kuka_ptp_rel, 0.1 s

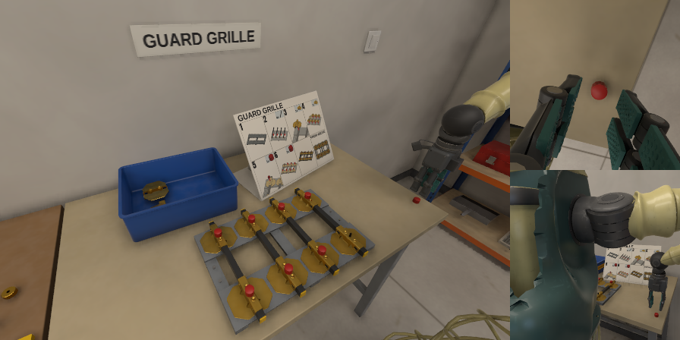R joints 114 72 28 140 62 60 -102, 405 -337 73, 0 0 -100, -12 -99 0, 38. Torso joints 751. Base. Camera 275 468 555, 64 -50 -58, -60 -80 1

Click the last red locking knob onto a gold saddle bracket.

PTP_REL {A1 -0.02, A2 0.08, A3 -0.08, A4 -0.06, A5 -0.08, A6 -0.06, A7 -0.09}
